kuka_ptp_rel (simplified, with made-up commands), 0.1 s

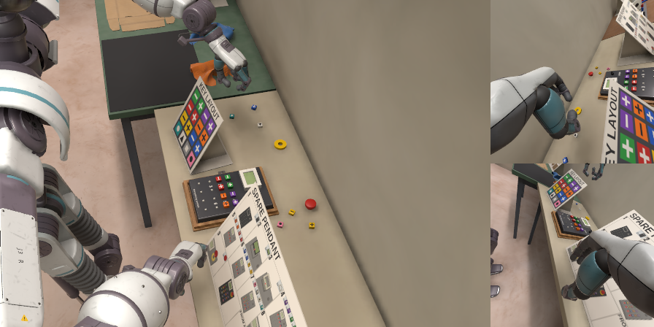R joints 31 90 -73 133 49 -16 3, 310 -293 877, 4 5 -100, 58 81 6, 70, tips 21 13 153, 30 103 155, 6 104 155. L joints 81 75 -93 117 85 -30 -8, 567 269 1018, 9 -12 -99, -67 73 -15, 13, tips 24 -35 133, 26 -81 136, 8 -55 93. Torso joints 569. Base. Camera 275 -1005 2094, 17 65 -74, 97 -24 1

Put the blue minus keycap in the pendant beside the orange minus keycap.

L: PTP_REL {A1 -1.86, A2 0.51, A3 0.94, A4 -2.66, A5 8.01, A6 -1.22, A7 -11.18}
L: GRIP(12.8)
